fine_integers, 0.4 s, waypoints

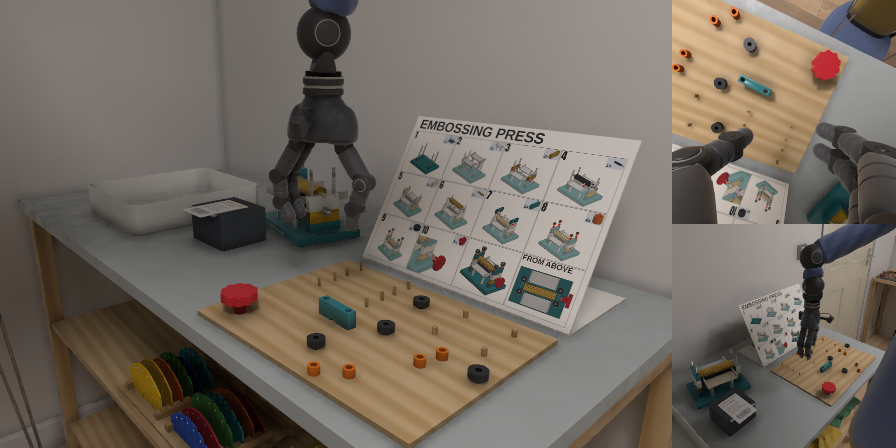R 602 -295 148, -1 1 -100, -39 92 1, 80, tips 0 -52 177, 15 51 178, -15 50 178. Base. Camera 107 -975 389, 58 76 -29, 79 -61 0
60232,-29523,14840,6293,-30648,-133,7991,0,-5193,17655,1517,5072,17790,-1517,5025,17801,0,0,0

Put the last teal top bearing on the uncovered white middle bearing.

56201,-37052,11054,3604,-31133,-98,8031,0,-5216,17655,1517,5009,17792,-1517,5062,17803,0,-1,-2
